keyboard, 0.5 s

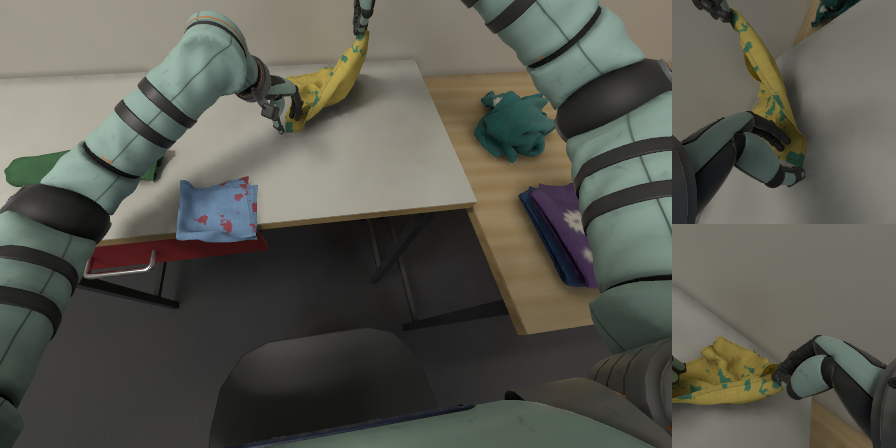R 48 232 480, -14 99 5, -5 -6 100, 0, tips 11 43 100, 17 40 102, 4 47 104. L -87 374 417, 0 100 1, -53 1 -85, 34, tips 13 -16 104, 18 -63 105, 3 -63 105. Base. Head -8 50. Camera 1244, 3 90 44, 100 -3 0

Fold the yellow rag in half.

L> f9
